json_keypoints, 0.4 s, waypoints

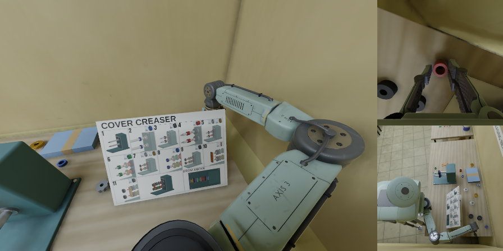R 701 -221 37, 0 0 -100, -94 -34 0, 37. Base. Head -12 40. Camera 239 -17 505, 75 -15 -64, -20 -98 0
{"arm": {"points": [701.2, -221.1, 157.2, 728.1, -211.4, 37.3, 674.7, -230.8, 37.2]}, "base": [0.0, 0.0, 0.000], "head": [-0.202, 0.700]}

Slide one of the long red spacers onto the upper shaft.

{"arm": {"points": [701.5, -221.1, 157.1, 720.9, -214.1, 37.1, 681.9, -228.3, 37.1]}, "base": [-0.2, 0.0, 0.000]}
